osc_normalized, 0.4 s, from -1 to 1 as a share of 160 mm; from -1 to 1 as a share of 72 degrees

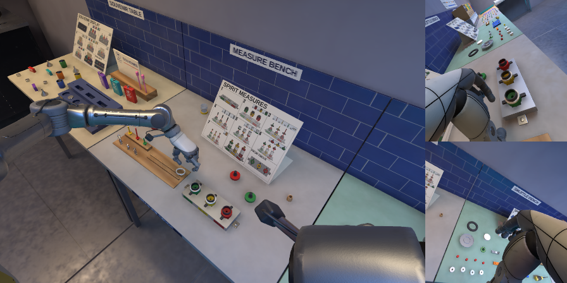R 600 -205 500, 0 0 -100, 100 0 0, 104, tips 9 -10 133, 25 112 135, 7 113 135, -11 113 131. L 611 375 103, -5 -7 -100, -52 85 -3, 33, tips 14 -17 124, 16 -85 126, 7 -47 80, -11 -43 71. Base. Camera 385 -214 892, 35 60 -72, 87 -50 1

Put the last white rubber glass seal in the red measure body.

[0.000, 0.002, 0.001, 0.000, 0.000, 0.000, -1.00, 0.000, 0.000, 0.000, 0.000, 0.000, 0.000, 0.000, 0.000, 0.000, 0.000, 0.000, 0.000, -0.062, 0.287, -0.178, 0.046, -0.041, -0.120, 0.36, 0.000, 0.000, 0.000, 0.000, 0.000, 0.000, 0.000, 0.000, 0.000, 0.000, 0.000, 0.000, 0.000, 0.000, 0.000]
